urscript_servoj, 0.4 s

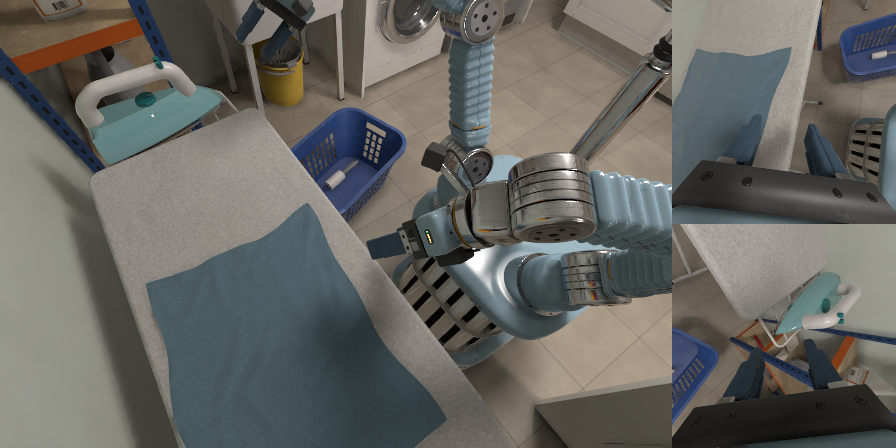R joints 14 -7 0 68 -17 67 81, 457 -495 1011, 67 -22 -71, 69 -16 71, 54. L joints -31 12 6 76 -6 68 121, 483 -14 959, 37 -49 -79, -91 -5 -40, 57. Torso joints 255. Camera 679 154 1424, -26 -44 -86, -84 54 -2
servoj([0.2502, -0.1227, -0.0041, 1.1889, -0.2940, 1.1756, 1.4123]) # right
rq_move(109) # right
servoj([-0.5496, 0.2054, 0.1095, 1.3256, -0.0998, 1.1831, 2.1081]) # left
rq_move(100) # left
set_torso([0.255])

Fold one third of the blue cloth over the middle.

servoj([0.1979, -0.0065, 0.0718, 1.1021, -0.2207, 1.1322, 1.7411]) # right
rq_move(117) # right
servoj([-0.5770, 0.2336, 0.0993, 1.3221, -0.0825, 1.1083, 2.2871]) # left
rq_move(105) # left
